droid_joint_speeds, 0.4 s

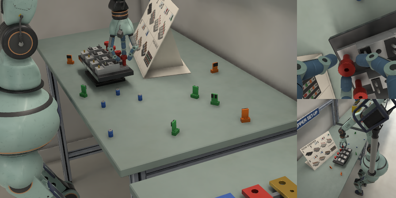R joints -1 6 127 0 39 -127, 350 7 111, 0 0 -100, -62 79 0, 32, tips 0 -24 146, 21 12 147, -21 12 147. Torso joints 285. Base. Camera -180 -1578 724, 33 84 -43, 92 -39 -6

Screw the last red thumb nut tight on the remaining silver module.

[-0.01, 0.01, -0.01, -0.01, 0.01, -1.48, 0.85, 0.000, 0.010, 0.000, -0.013, -0.007, 0.000, 0.013, -0.005, 0.000, 0.000, 0.000, 0.000, 0.000]
